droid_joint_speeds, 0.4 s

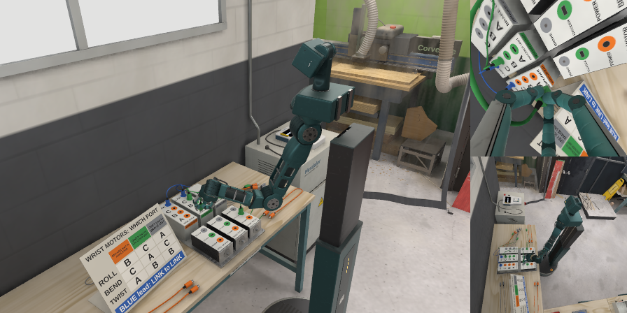R joints -49 17 100 -61 -107 -85, 463 223 236, 45 -2 -89, -41 88 -22, 11, tips 0 -18 152, -2 -1 148, -18 11 152. Torso joints 839. Base. Camera -532 1187 1252, 56 -68 -48, -78 -63 -2

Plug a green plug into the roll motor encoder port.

[0.00, 0.00, 0.00, 0.00, 0.00, 0.00, 1.00, 0.000, 0.000, 0.000, 0.000, 0.000, 0.000, 0.000, 0.000, 0.000, 0.000, -0.056, 0.000, 0.000]
